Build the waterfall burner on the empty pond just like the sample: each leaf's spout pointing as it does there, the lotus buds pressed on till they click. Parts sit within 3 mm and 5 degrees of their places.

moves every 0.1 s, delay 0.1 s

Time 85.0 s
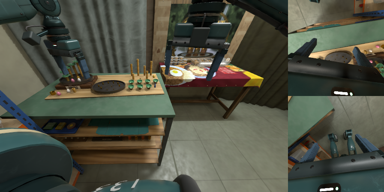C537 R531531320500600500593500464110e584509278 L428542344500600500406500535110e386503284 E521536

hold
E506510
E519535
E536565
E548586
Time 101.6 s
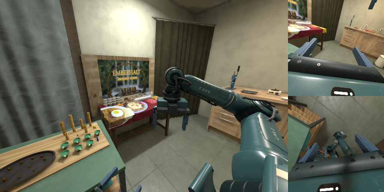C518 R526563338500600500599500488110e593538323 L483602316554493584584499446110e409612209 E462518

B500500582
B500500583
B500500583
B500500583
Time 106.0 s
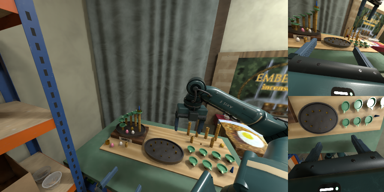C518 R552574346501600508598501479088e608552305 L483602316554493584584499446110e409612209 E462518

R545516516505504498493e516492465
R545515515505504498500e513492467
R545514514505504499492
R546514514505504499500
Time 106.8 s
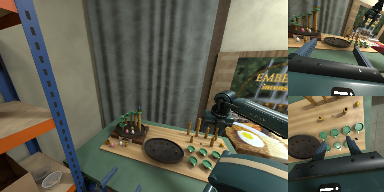C518 R592588359507597522595501468060e617551280 L483602316554493584584499446110e409612209 E462518

R544516512504504498493e501503492
R543516512504504498500e501503493
R540518513504504498496e500503498
R535522515504503499500e499505503
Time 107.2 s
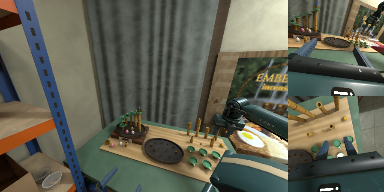C518 R611595364511596527592500461046e618552276 L483602316554493584584499446110e409612210 E462518

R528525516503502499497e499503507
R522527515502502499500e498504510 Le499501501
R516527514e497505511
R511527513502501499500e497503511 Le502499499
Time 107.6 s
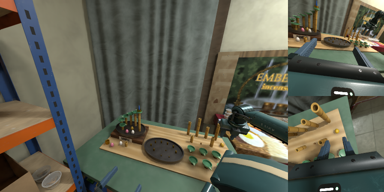C518 R625605370513594530591500458039e617554279 L483602316554493584584499446110e409612210 E462518

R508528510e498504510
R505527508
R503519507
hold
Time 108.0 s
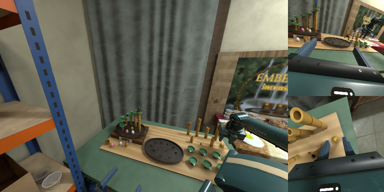C518 R629617375514594531590500457039e616556284 L483602316554493584584499446110e409612209 E462518

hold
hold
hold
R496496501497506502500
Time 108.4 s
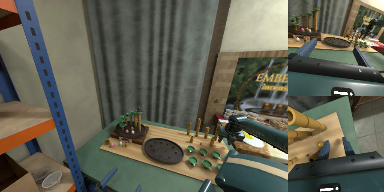C518 R629620376514594532590500457039e616556285 L483602316554493584584499446110e409612209 E462518

R491492502493511504500
R487489504492513504500
R485490505493513504500
R484492507495511504500
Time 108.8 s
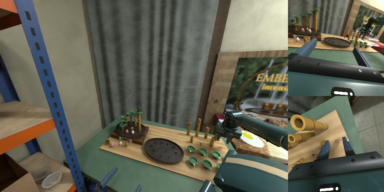C518 R626617377514597522584500446039e615554290 L483602316554493584584499446110e409612209 E462518

R484496509496508503500
R485500511498504502500
R487503512499501501500
R490506509
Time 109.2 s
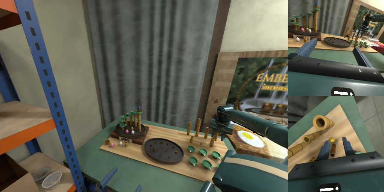C518 R619615380512598515576501436039e612552298 L483602316554493584584499446110e409612209 E462518

R493509505
R497511502e498503503
R499510500
R500506500
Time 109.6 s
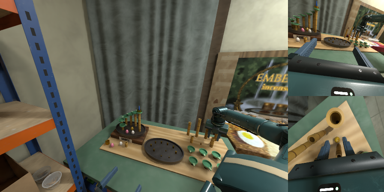C518 R616618383512598514576500435039e610552301 L483602316554493584584499446110e409612209 E462518

hold
hold
R499504499
R499508498
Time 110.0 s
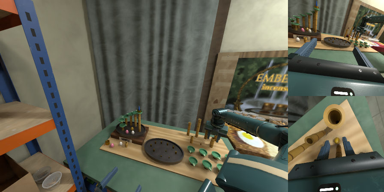C518 R616620383511598514576501436039e610553301 L483603316554493584584499446110e409612209 E462518

R499510498
R499509499
R499508499
R500508499
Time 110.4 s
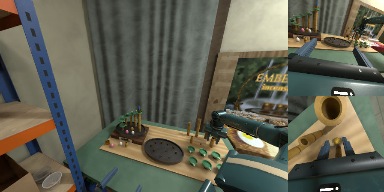C518 R615624383511598515576501435039e610553302 L483603316554493584584499446110e409612209 E462518

R499507500
R499506501
R500504501
hold
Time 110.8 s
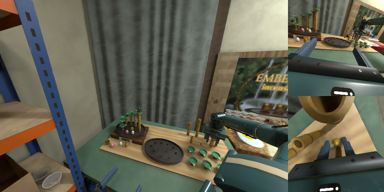C518 R615627382511598515576501435039e610553302 L483603316554493584584499446110e409612209 E462518

hold
hold
R501500499
R501500499500500499497
R501500499
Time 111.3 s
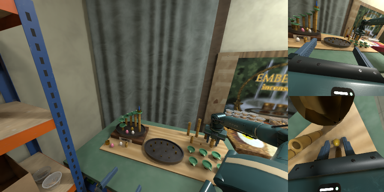C518 R615628382512598514576500436039e610553302 L483603316554493584584499446110e409612209 E462518

R500500500500500500497
hold
R500500500500500500497
hold
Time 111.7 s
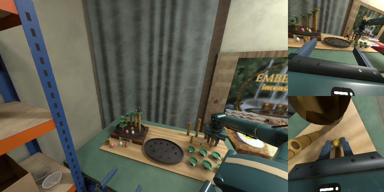C518 R615628382512598515576500436030e610552302 L483603316554493584584499446110e409612209 E462518

R500500500500500500497
hold
R500500500500500500497
hold
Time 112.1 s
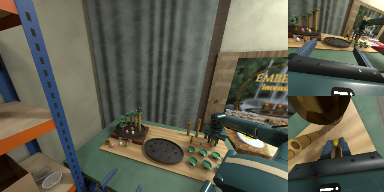C518 R615628382512598515576500436024e610552302 L483603316554493584584499446110e409612209 E462518

R500500500500500500497
hold
R500500500500500500497
hold
R500498500
R500488500
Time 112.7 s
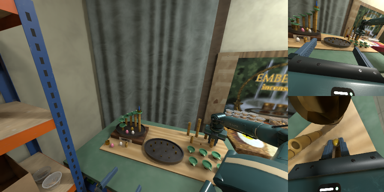C518 R615628382512598515576500436021e610552302 L483603316554493584584499446110e409612209 E462518

R500478500
R500473501e502503495
R500473501
R501473500
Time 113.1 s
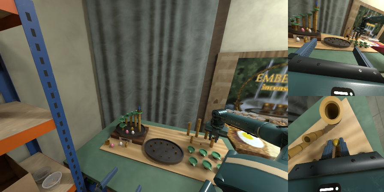C518 R615620382512598515576500436021e611553301 L483603316554493584584499446110e409612209 E462518

R500473498
R494473498
R485475498
R470484495
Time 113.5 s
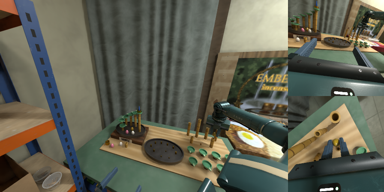C518 R614608382512598515576500436021e611553299 L483603316554493584584499446110e409612209 E462518

R457494491e501502498
R452499490e500503500
R451500490e499501502
R451499490e497498506
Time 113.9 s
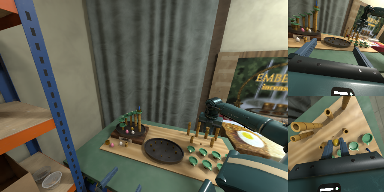C518 R598603379512598515576500436021e612552298 L483602316554493584584499446110e409612209 E462518

R452499489e496498509
R453498491
R453498491
R452498491
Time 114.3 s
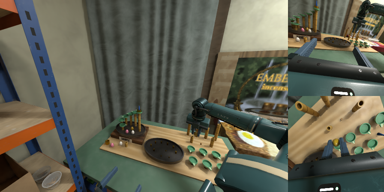C518 R577602374513598515576500435021e610551302 L483602316554493584584499446110e409612210 E462518

R453500490
R453501490
R452501490
R452500490
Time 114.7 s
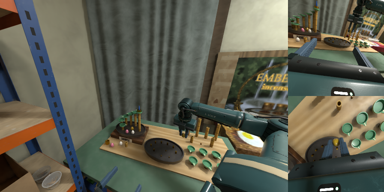C518 R556602370512598515576500435021e604549311 L483602316554493584584499446110e409612210 E462518

R454502489
R462508490
R472514493
R485518496e491498509
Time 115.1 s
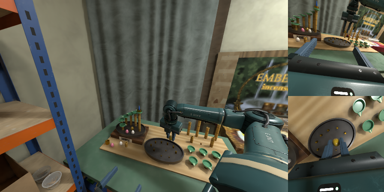C518 R537603366513598515576500435021e596547321 L483602316554493584584499446110e409612210 E462518

R494519498e496498503
R500519499
R502519499
R501515500
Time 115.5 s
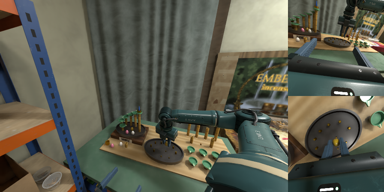C518 R533612364512598514576500435021e593548324 L483603316554493584584499446110e409612209 E462518

R500511501
R500509501
R500508501
R500508500
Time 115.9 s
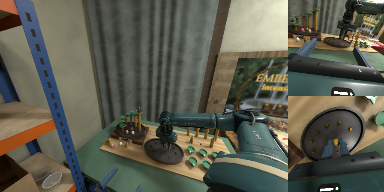C518 R533618365512598514576500435021e593549324 L483603316554493584584499446110e409612209 E462518

R500507500
R499504501
hold
hold
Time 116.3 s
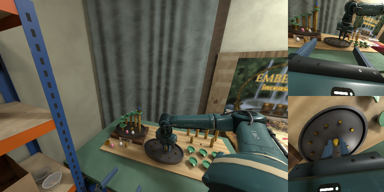C518 R533621365512598515576500435021e592549325 L483603316554493584584499446110e409612209 E462518

R500500499
hold
R500502500
R500503501
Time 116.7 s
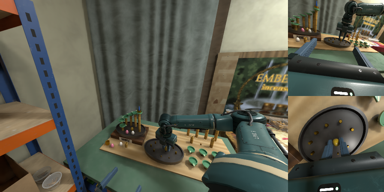C518 R533621365512598515576500436021e592549325 L483603316554493584584499446110e409612209 E462518

R500504500
R500503499
R500502500
R500502500
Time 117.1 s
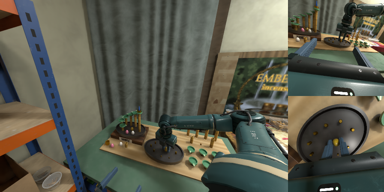C518 R533622365512598515576500436021e592550325 L483603316554493584584499446110e409612209 E462518

R500503500
R500503500
hold
hold
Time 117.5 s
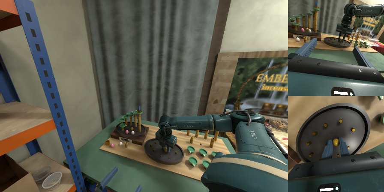C518 R533623365512598515576500436021e592550325 L483603316554493584584499446110e409612209 E462518

hold
R500501500500500500490
R499502500500500500490
R499502500500500500490
R500502500
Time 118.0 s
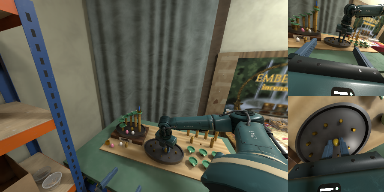C518 R532624365512598515576500436021e591550325 L483603316554493584584499446110e409612209 E462518

R501502500
R501503500
hold
R500504500
hold
R500505500
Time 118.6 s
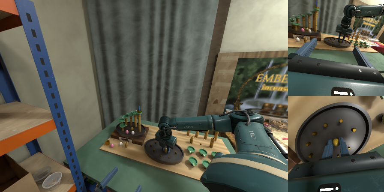C518 R532624365512598515576500436021e591550326 L483603316554493584584499446110e409612209 E462518

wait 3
R501503500
R501501499
R501500499
hold
hold
R500499499500501500509
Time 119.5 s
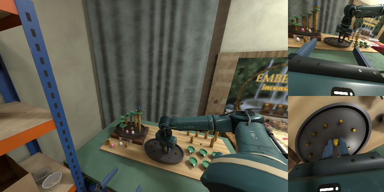C518 R533624365512598515577501436021e592550325 L483603316554493584584499446110e409612209 E462518

R500498499
R500497500
R500496500500500500509
hold
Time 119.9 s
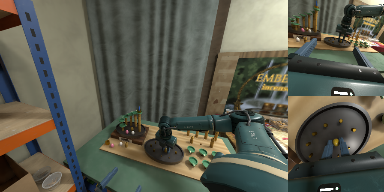C518 R533624365512598515576500435022e592550325 L483603316554493584584499446110e409612209 E462518

R500496500500500500509
hold
hold
R500499500500500500515
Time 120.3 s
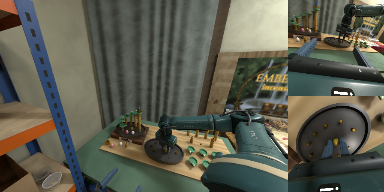C518 R533623365512598514576500435022e592550325 L483603316554493584584499446110e409612209 E462518

R500499500500500500514
hold
hold
R500499499
R500489499
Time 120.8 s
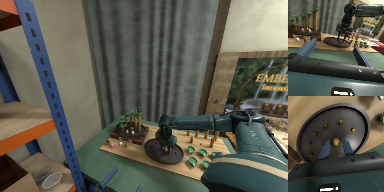C518 R533623365512598515576500435036e592550325 L483603316554493584584499446110e409612209 E462518

R500478499
R499474500
R497473501500499500500
R492473502500497500500
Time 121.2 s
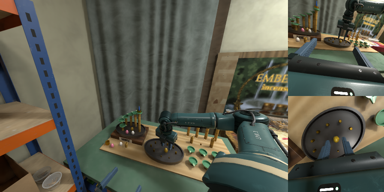C518 R532615365512598515576501435036e593549324 L483603316554493584584499446110e409612209 E462518

R485474504499494500500
R474481506498489501500e483492514 Le500501500
R464490507498484501500e476491518
R460496508498482501500
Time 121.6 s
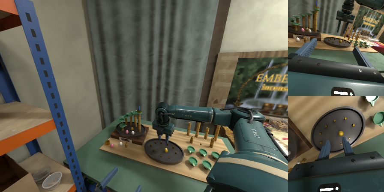C518 R526605366509599514582500443036e589547327 L483603316554493584584499446110e409612209 E462518

R460501508497482501500
R460501509497483501500
R460500510497483502500
R460499509497482502500
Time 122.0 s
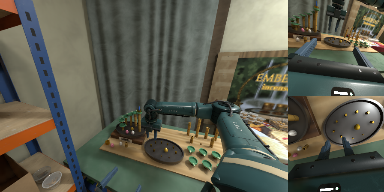C518 R508604370505599512594500467036e575544336 L483602316554493584584499446110e409612209 E462518

R461498508498482501500
R461498509498483500500
R461497510497483500500e462495509
R461497510497482500500
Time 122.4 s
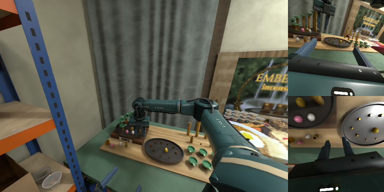C518 R491603374501600508600500493036e560544341 L483602316554493584584499446110e409612209 E462518

R462496510498482500500
R462497509498483500500
R462498508497483500500
R464504507497483500500
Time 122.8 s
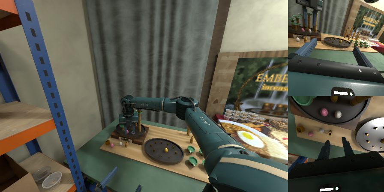C518 R474602378499600504598500520036e542543344 L483603316554493584584499446110e409612209 E462518

R469510506498485500500
R479517504499490500500
R489522501500495500500
R496523499
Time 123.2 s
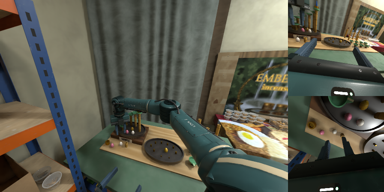C518 R461606380500600499592501540036e526546342 L483603316554493584584499446110e409612209 E462518

R498521499
R500518499
R500514500
R501511500
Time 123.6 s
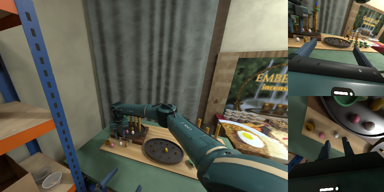C518 R460615380500600500591500542036e524550342 L483603316554493584584499446110e409612209 E462518

R500509499
R499508500
R499507501
R500504501
